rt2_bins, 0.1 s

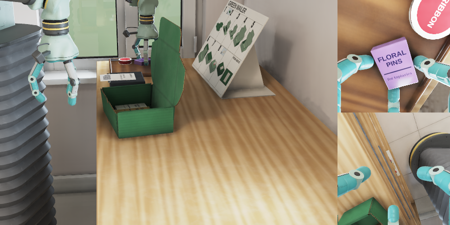R 444 -238 951, 0 0 -100, -87 50 0, 74, tips 0 -45 147, 39 23 146, -39 22 147. L 348 691 800, 0 -1 -100, -96 29 0, 56, tips 0 39 146, 35 -20 146, -25 -14 147. Base. Camera 1042 -1345 1355, -27 90 -34, 96 28 0

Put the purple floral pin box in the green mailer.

0 128 128 128 128 128 128 122 128 128 128 128 128 128 128 128 128 128 128 131 128 128 128 159 128 128 128 128 128 128 130 130 128 128 128 128
